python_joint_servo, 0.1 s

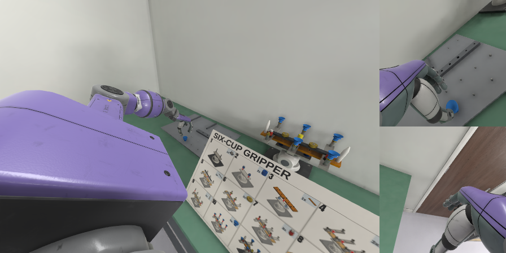R joints 45 110 21 98 103 -92 23, 380 -438 476, 0 0 -100, 98 -18 0, 96, tips 15 -12 123, 21 106 124, 4 106 125, -13 107 122. L joints 74 94 -75 65 133 -34 -44, 397 670 77, 3 1 -100, -99 -12 -3, 41, tips 15 -19 124, 24 -75 126, 6 -75 126, -10 -40 66. Torso joints 431. Base. Head 63 32. Camera 127 80 516, 39 76 -52, 89 -45 0
right.servo_j([0.794, 1.919, 0.365, 1.719, 1.804, -1.598, 0.402])
right.gripper.move(0.096)
right.move_thumb(0.015, -0.012, 0.123)
right.move_index(0.021, 0.106, 0.124)
right.move_middle(0.004, 0.106, 0.125)
right.move_ring(-0.013, 0.107, 0.122)
left.servo_j([1.285, 1.642, -1.314, 1.131, 2.328, -0.590, -0.770])
left.gripper.move(0.041)
left.move_thumb(0.015, -0.019, 0.124)
left.move_index(0.024, -0.075, 0.126)
left.move_middle(0.006, -0.075, 0.126)
left.move_ring(-0.010, -0.040, 0.066)
torso.move(0.431)
base.move(0.000, 0.000, 0.000)
head.move(1.101, 0.550)

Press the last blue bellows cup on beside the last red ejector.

left.servo_j([1.284, 1.635, -1.321, 1.100, 2.361, -0.602, -0.802])
left.gripper.move(0.042)
left.move_middle(0.006, -0.074, 0.125)
head.move(1.099, 0.550)
